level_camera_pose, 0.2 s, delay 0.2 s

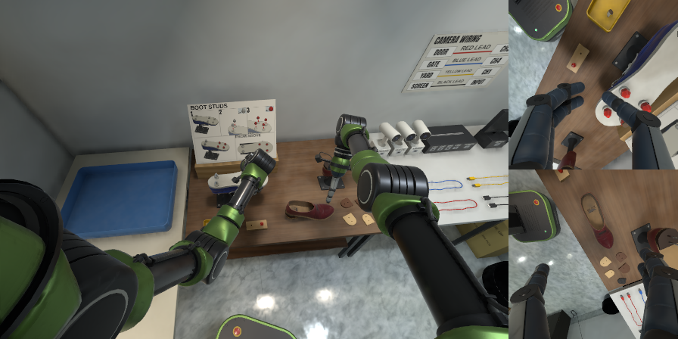R 291 752 503, 0 100 0, 28 0 96, 126, tips 0 -75 146, 12 74 147, -12 74 147. L -12 840 541, 2 100 -3, -57 4 82, 25, tips 0 22 146, 12 -21 147, -12 -21 147. Base. Camera 1841, 0 80 60, 100 0 0
R573688376500600500528500596126t500500500i500500500m500500500 L497710385502600497443504582025t500500500i500500500m500500500 B500500500

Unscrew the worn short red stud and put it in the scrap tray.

R572687375500600500528500596126 B512500500
